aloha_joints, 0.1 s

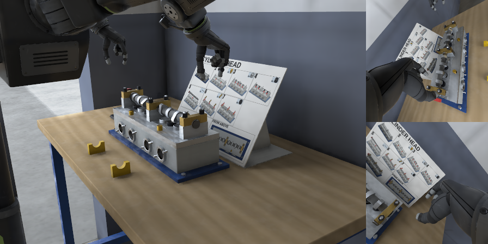R joints 112 55 -115 140 55 -71 88, 426 -148 273, 0 0 -100, 100 8 0, 28, tips 13 11 104, 12 67 105, 5 37 62, -8 34 55, -18 33 50. L joints 117 104 -116 138 92 -58 -11, 350 292 268, 0 0 -100, -71 70 0, 28, tips 13 -11 104, 13 -68 105, 5 -36 62, -9 -34 55, -18 -33 50. Torso joints 835. Base. Camera -124 -907 442, 50 82 -30, 85 -53 -3
[2.038, 1.808, -2.018, 2.410, 1.614, -1.014, -0.187, 0.35, 0.013, -0.011, 0.104, 0.013, -0.068, 0.105, 0.005, -0.036, 0.062, -0.009, -0.034, 0.055, -0.018, -0.033, 0.050, 1.959, 0.955, -2.009, 2.438, 0.956, -1.244, 1.539, 0.35, 0.013, 0.011, 0.104, 0.012, 0.067, 0.105, 0.005, 0.037, 0.062, -0.008, 0.034, 0.055, -0.018, 0.033, 0.050, 0.835, 0.000, 0.000, 0.000]

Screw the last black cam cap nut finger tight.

done
